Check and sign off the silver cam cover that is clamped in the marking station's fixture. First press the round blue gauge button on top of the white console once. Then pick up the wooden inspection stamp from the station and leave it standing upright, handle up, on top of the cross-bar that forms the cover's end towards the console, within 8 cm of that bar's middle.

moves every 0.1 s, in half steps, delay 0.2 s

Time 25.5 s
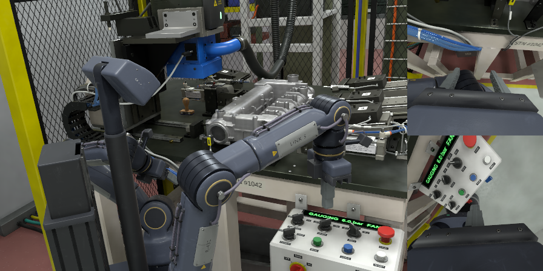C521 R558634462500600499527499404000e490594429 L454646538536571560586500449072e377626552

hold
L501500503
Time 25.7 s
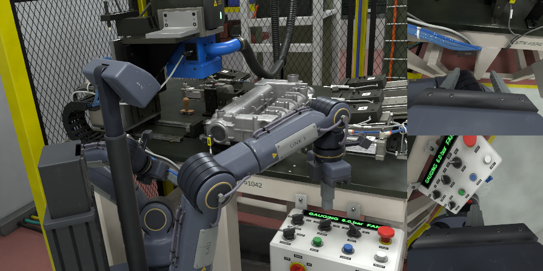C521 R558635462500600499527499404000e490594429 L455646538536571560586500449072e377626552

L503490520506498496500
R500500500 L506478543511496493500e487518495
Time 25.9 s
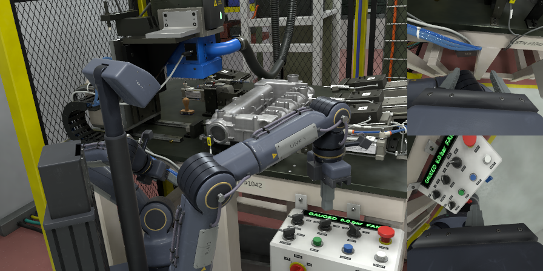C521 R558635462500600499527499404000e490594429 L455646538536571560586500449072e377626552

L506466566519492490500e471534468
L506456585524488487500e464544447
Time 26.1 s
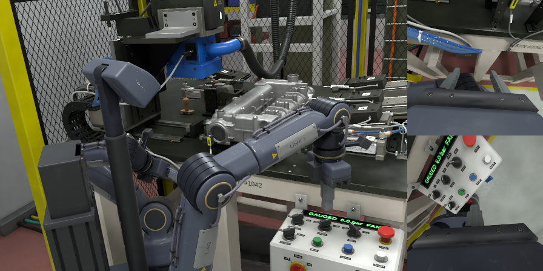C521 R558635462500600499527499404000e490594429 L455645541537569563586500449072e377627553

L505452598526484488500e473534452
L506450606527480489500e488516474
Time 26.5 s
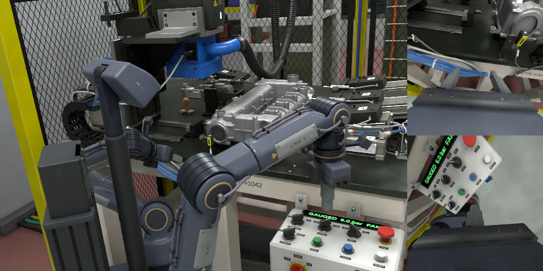C521 R558635462500600500527499404000e490594429 L457634563534553578592500460072e371634544

L501460609527478490500
L501462609526478492500
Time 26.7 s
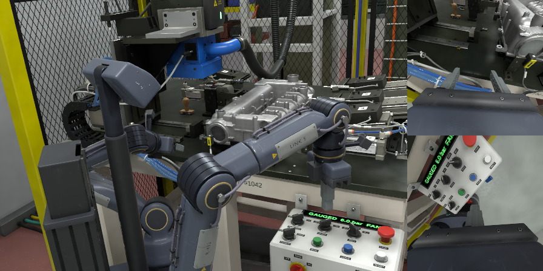C521 R558635462500600499527499404000e490594429 L458630572531546583594500465072e371634544

L500466606525478494500
L498470607523480495500
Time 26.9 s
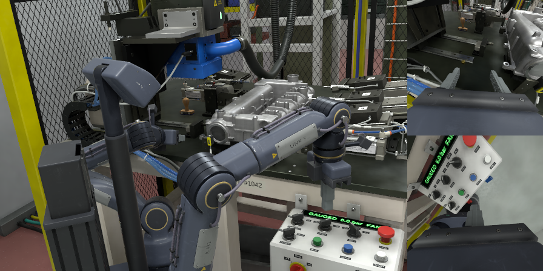C521 R558635462500600499527499404000e490594429 L458626584525537589596500473072e372633544

L496474607522482497500
L498474607520482497500
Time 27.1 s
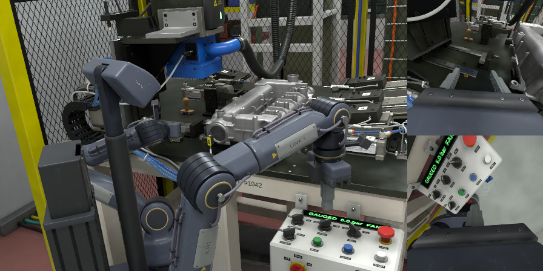C521 R558635462500600499527499404000e490594429 L458622598517528595598500483072e374629544

L500476606520484497500
L501480604518486498500e533462514
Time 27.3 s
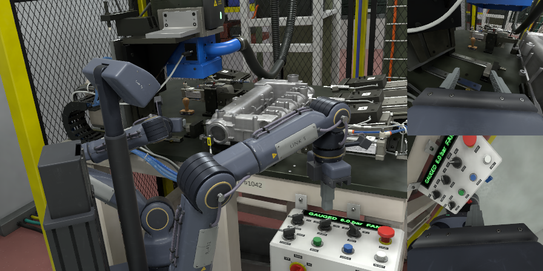C521 R558635462500600499527499404000e490594429 L458620610511521597599500489072e376626544

L499486604515488499500e536462519
L498488606515490499500e539462522
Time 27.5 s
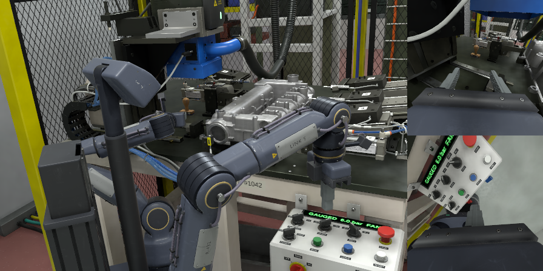C521 R558635462500600499527499404000e490594429 L458617621505514599600500494072e380621545

L498492606513494500500e540464525
L501496609511496500500e544466531
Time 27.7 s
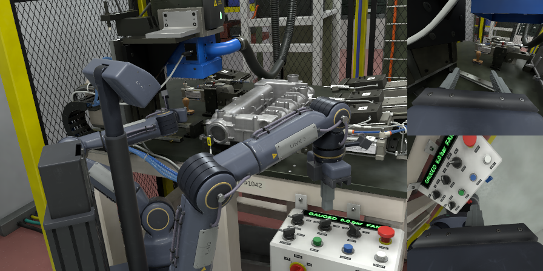C521 R558635462500600499527499404000e490594429 L458617630502511599600500498072e382619546

L502498607e545468533
L504502608504502499500e545472535
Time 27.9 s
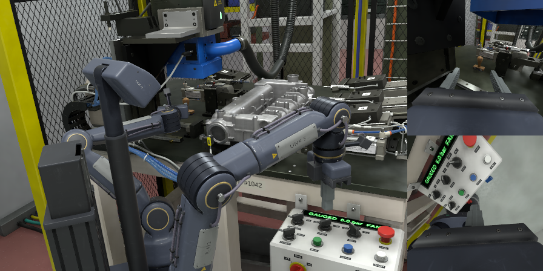C521 R558635462500600499527499404000e490594429 L458616645500506600600500500072e389613551

L504506597503506499500
L503508586502510501500
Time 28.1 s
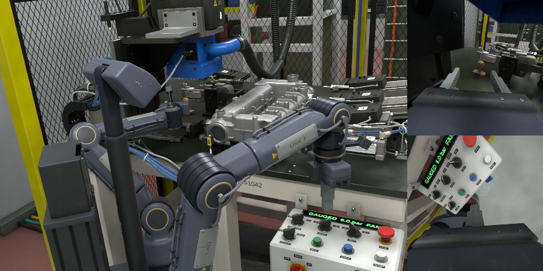C521 R558635463500600499527499404000e490594429 L458616654500505600600500500072e392612553

L502508565500508500500
L502508543500506500500
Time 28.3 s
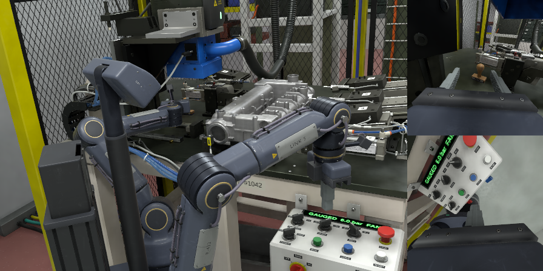C521 R558635463500600499527499404000e490594429 L459617667503504600600500497072e398608557

L503504520
hold
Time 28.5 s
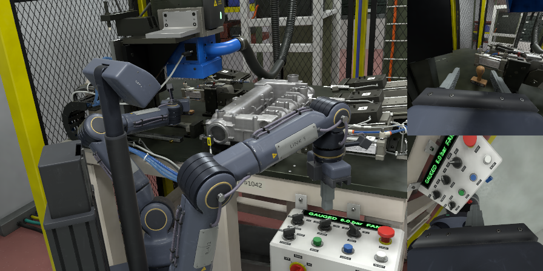C521 R558635463500600499527499404000e490594429 L459619672505504600600501495072e400607559

hold
L499498497
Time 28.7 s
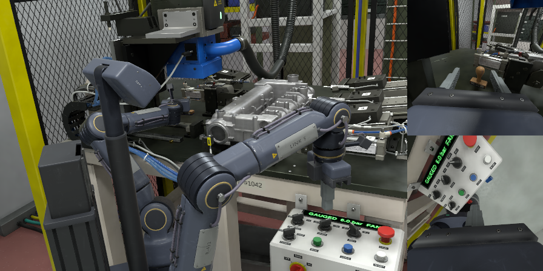C521 R558635463500600499527499404000e490594429 L459619673506504600600501494072e401607559

hold
hold
L499496497
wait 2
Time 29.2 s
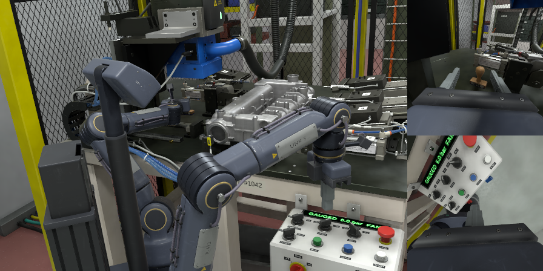C521 R558635463500600499527499404000e490594429 L459619673506504600600501494072e401607559

hold
L503506510496506499492
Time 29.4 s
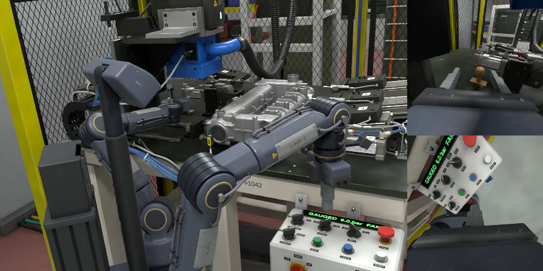C521 R558635463500600499527499404000e490594429 L459618673506504600600501494072e401607559

L508512524494514500481e500504511
L516518540493518502500e510500519
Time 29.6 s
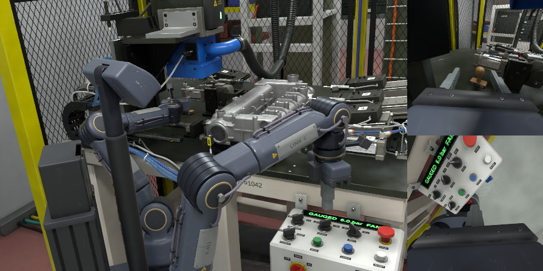C521 R558635463500600499527499404000e490594429 L459619673506504600600500494072e401607559

L519522549491518501480e524494523
L521522554491518501500
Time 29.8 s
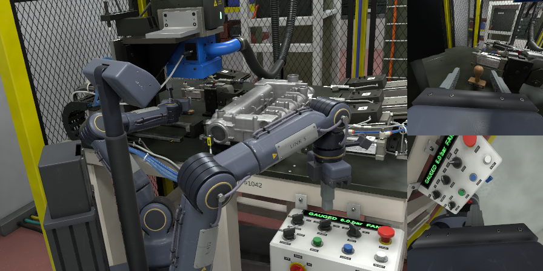C521 R558635463500600499527499404000e490594429 L461621678514508599599500486072e402607561

L520520552493516502500
L516514544496512501500
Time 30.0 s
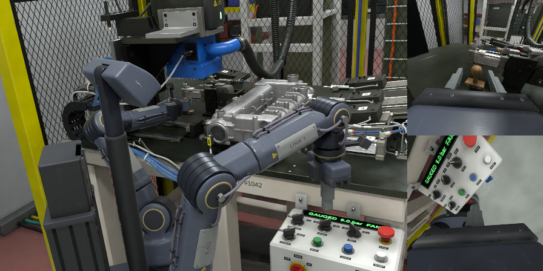C521 R558635463500600499527499404000e490594429 L463623682519511598598500481052e404607563

L509510533496508501500
L503504516
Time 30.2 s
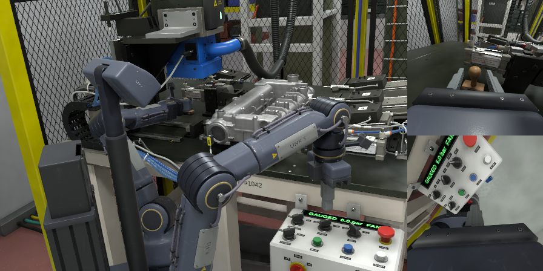C521 R558635463500600499527499404000e490594429 L466626689525513596597500475052e410605568

hold
hold
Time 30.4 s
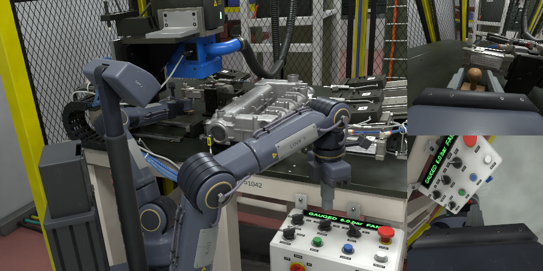C521 R558635463500600499527499404000e490594429 L466626692527515595596500473052e412605569

L499498497500500500460
L501498498500500500460
L499498497502500501460
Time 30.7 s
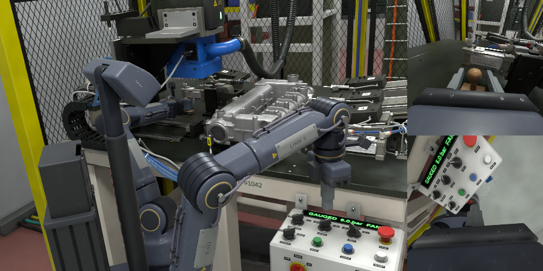C521 R558635463500600499527499404000e490594429 L466626692526515595596500473052e412605569

hold
hold
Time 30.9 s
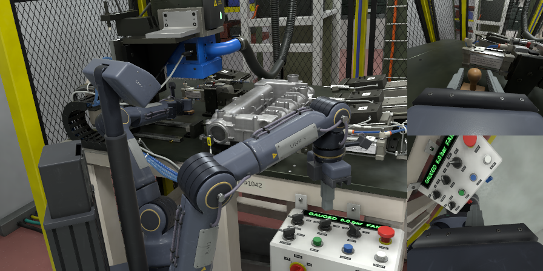C521 R558635463500600499527499404000e490594429 L466626692526515595596500473052e412605569

L501496498500500500461
hold
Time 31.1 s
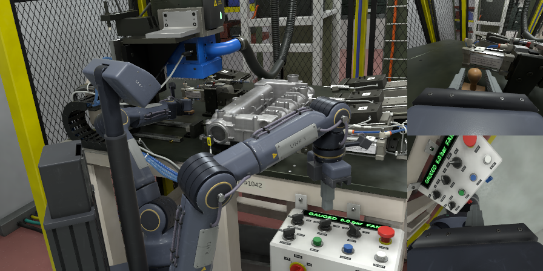C521 R558635463500600499527499404000e490594429 L466627691526514595596501473032e411605569

hold
L497496497501500498500
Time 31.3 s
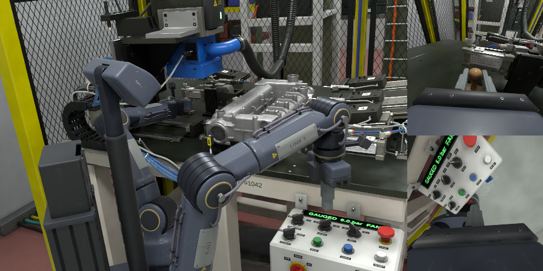C521 R558635463500600499527499404000e490594429 L466626691526514595596501473030e412605569

L493486489503496497500
L489476477507492498500
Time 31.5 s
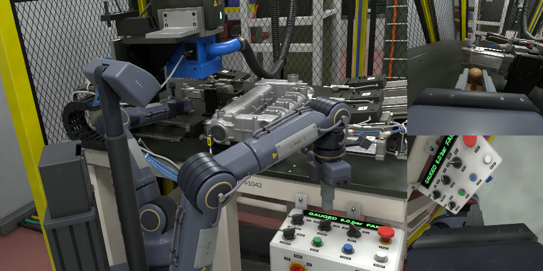C521 R558635463500600499527499404000e490594429 L466626691526514595596501473030e411605569

L488472464509490499500
L486474457511492498500
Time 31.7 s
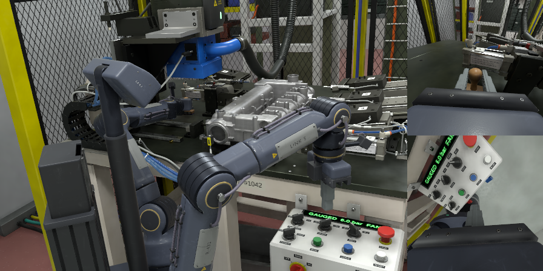C521 R558635463500600499527499404000e490594429 L465625690525513596597500475030e410605568

L486480461510494497500
L489486471507494498500
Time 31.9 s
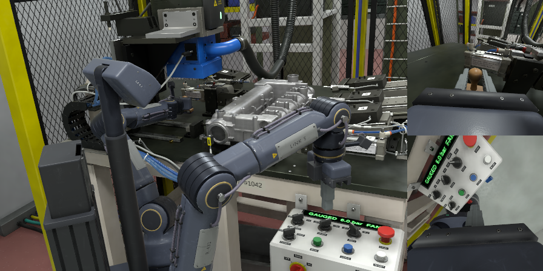C521 R558635463500600499527499404000e490594429 L465623687522510597598500478030e408606566

L495492483
hold
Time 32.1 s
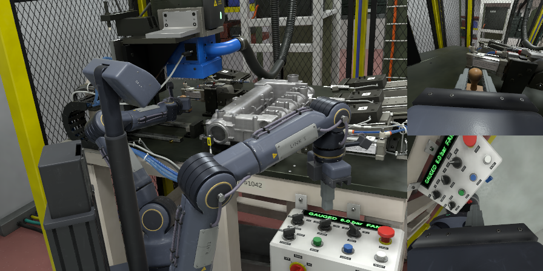C521 R558635463500600499527499404000e490594429 L463620682519506598598500481030e402608564

hold
L502494475
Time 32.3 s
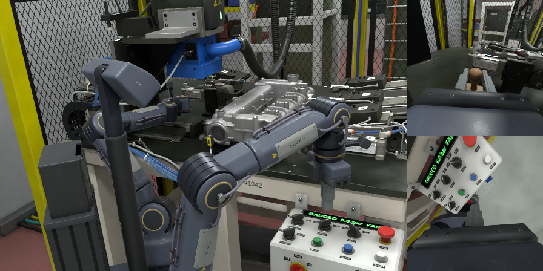C521 R558635463500600499527499404000e490594429 L462620681518505598598500482030e402608564

L505490451503496499500
L507486426
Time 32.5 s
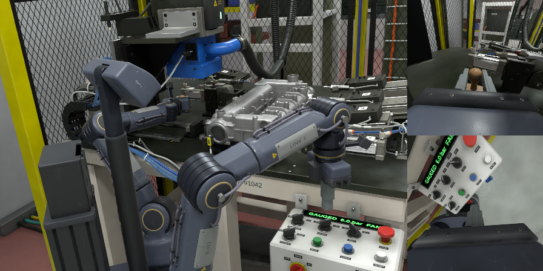C521 R558635463500600499527499404000e490594429 L463620681518505598598500482030e401608563

L515480410504496499500e465512468
L519472400e464516470
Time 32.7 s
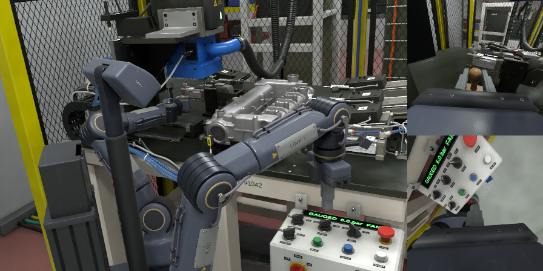C521 R558635463500600499527499404000e490594429 L463619676517504598599500483030e400608561

L524466398503500499500e470516472
L527464401502504501500e473516473
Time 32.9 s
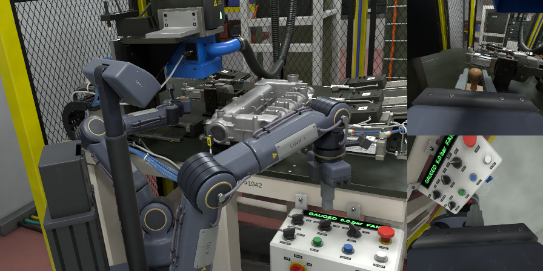C521 R558635463500600499527499404000e490594429 L465617664516503599599500484030e394610556

L527460406502506501500e476514479
L532454405502510501500e478514486
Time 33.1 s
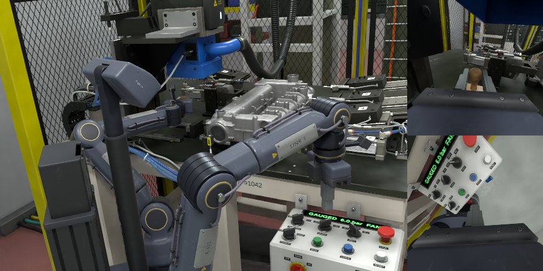C521 R558635462500600499527499404000e490594429 L468613653516502599599500484030e391612553

L536450407500514500500e484512492
L539450410498516499500e488512498
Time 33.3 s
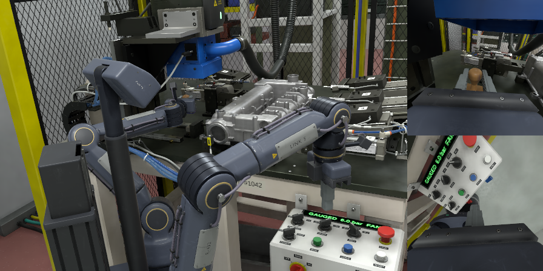C521 R558635463500600499527499404000e490594429 L471609643519501598598500481030e389614552

L544448407498518499500e492510506
L547446411498522499500e498504512
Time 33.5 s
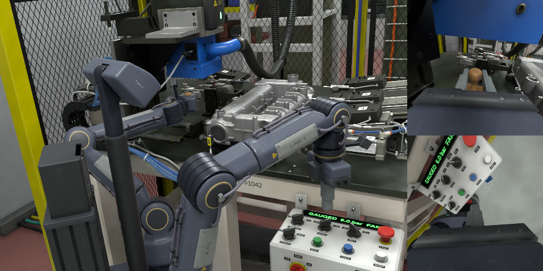C521 R558635463500600499527499404000e490594429 L475603633524502597597500476030e387615551

L549444411497524501500e504500518
L553448413497526501500
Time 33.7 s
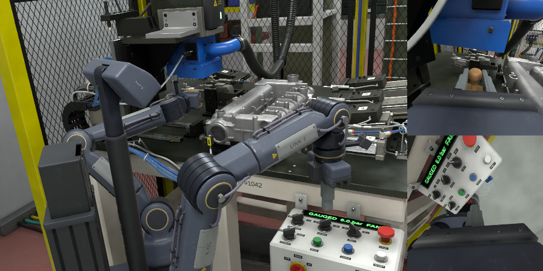C521 R558635462500600499527499404000e490594429 L479598623531502595595500469030e387615552

L557450412497530501500
L561454413497532503500
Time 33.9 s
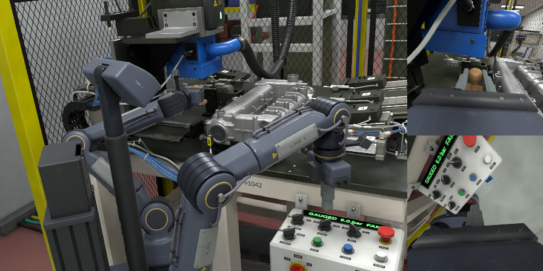C521 R558635462500600499527499404000e490594429 L485592614539503592592500461030e388615554

L563458412495534502500
L567466414495534502500
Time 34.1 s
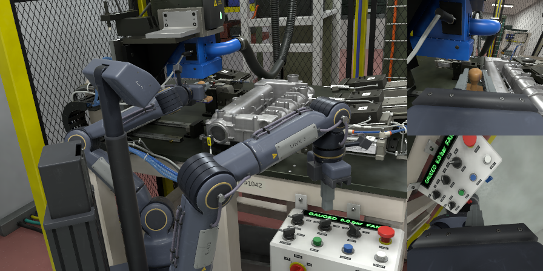C521 R558635462500600499527499404000e490594429 L491587604549505587587500451030e391614557

L573474414497536503500
L582488415496536505500
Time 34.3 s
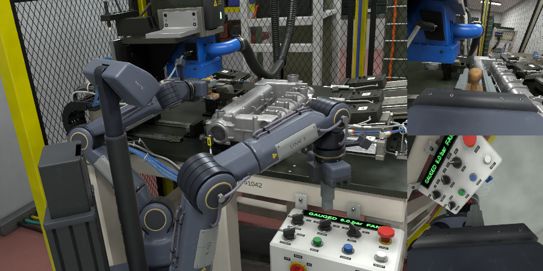C521 R558635462500600499527499404000e490594429 L498583595560507580580500440030e394612559

L582500419496534505500
L574512431497530503500
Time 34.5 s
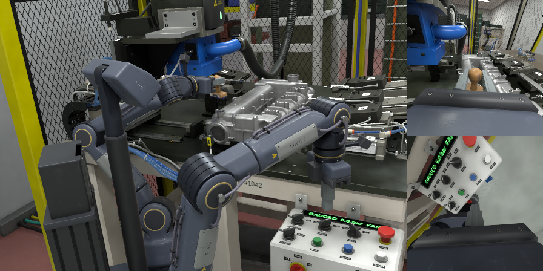C521 R558635462500600499527499404000e490594429 L504581588567509573574500432030e396611561

L561518441497524503500
L543518456497518503500
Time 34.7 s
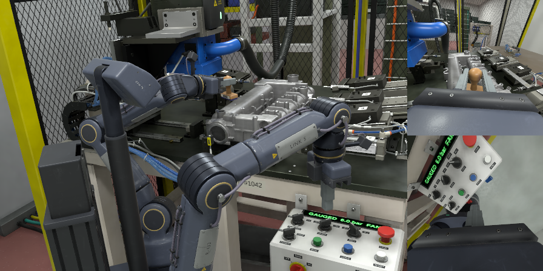C521 R558635462500600499527499404000e490594429 L515581577578512562562500422030e403607563

L530514470499512502500
L514508486
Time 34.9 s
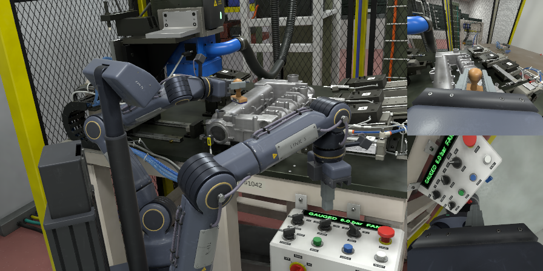C521 R558635462500600499527499404000e490594429 L520583572581513557557500418030e405606564

hold
hold
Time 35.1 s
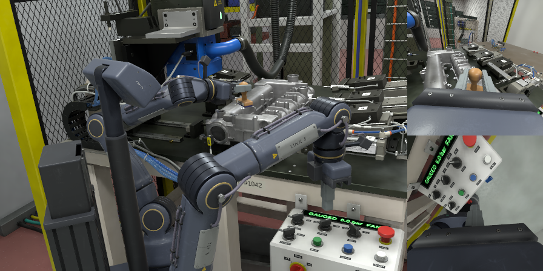C521 R558635462500600499527499404000e490594429 L524585569584514553553500415030e407605564

hold
hold
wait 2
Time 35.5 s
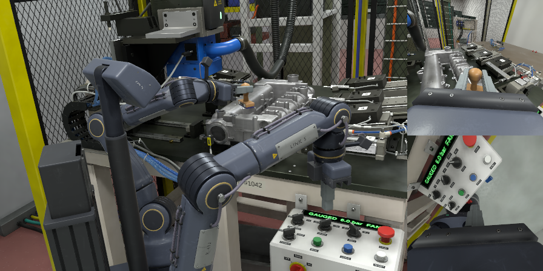C521 R558635462500600499527499404000e490594429 L524585568584514552553500415030e407605564

hold
L496512501
L493524502e489508507
L492530504
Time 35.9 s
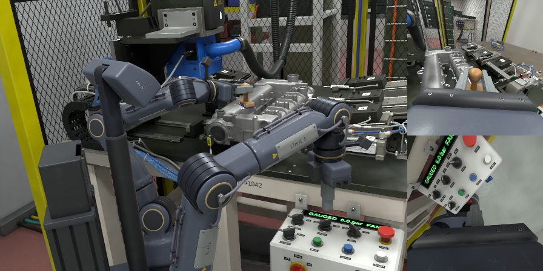C521 R558635462500600499527499404000e490594429 L524586568584514552553500415030e407605564

L493528502
L496520499
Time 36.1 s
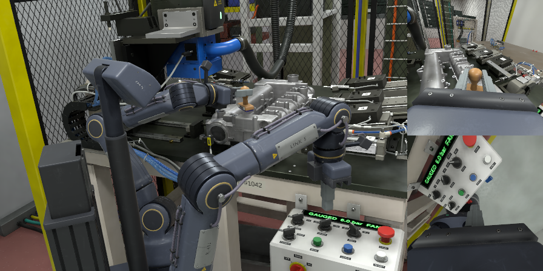C521 R558635462500600499527499404000e490594429 L524589569584514552553500415030e406606565

L498512499
L498506499
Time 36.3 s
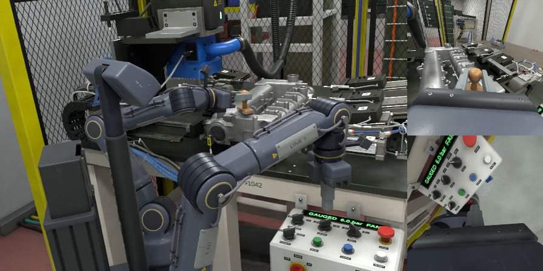C521 R558635462500600499527499404000e490594429 L523592569584514552553500415030e404607565

hold
hold
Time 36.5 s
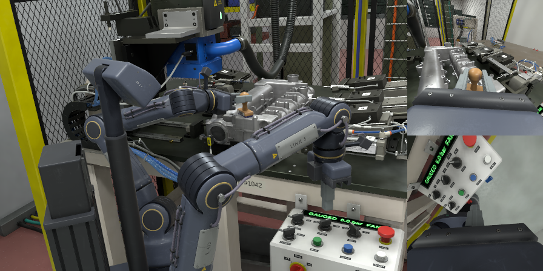C521 R558635462500600499527499404000e490594429 L523593569584514552553500415030e404607565

L498500499500500500531
hold
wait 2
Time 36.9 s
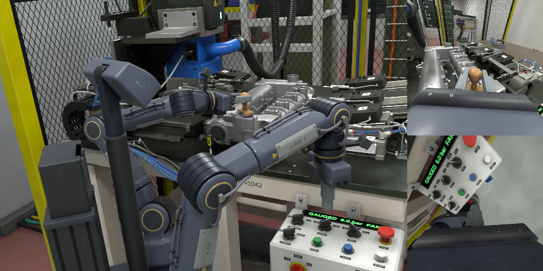C521 R558635462500600499527499404000e490594429 L523593569584514552553500415030e404607565

hold
hold
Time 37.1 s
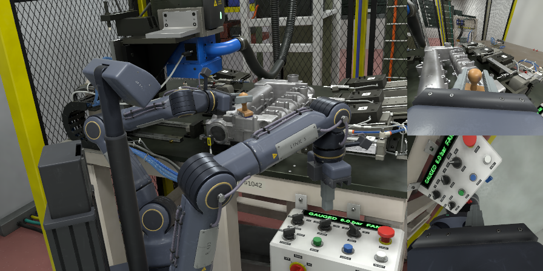C521 R558635462500600499527499404000e490594429 L523593569584514552553500415042e404607565

hold
hold
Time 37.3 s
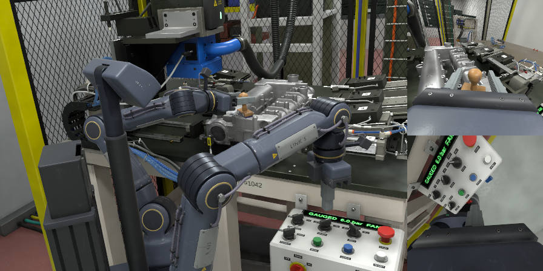C521 R558635462500600499527499404000e490594429 L523593569584514552553500415061e404607565

L490492492500500500505
L474482484
L455468471500500500513
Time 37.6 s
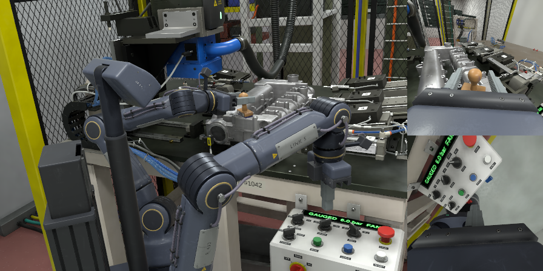C521 R558635462500600499527499404000e490594429 L523593569584514552553500415061e404607565

L438458459
L430452454500500500503
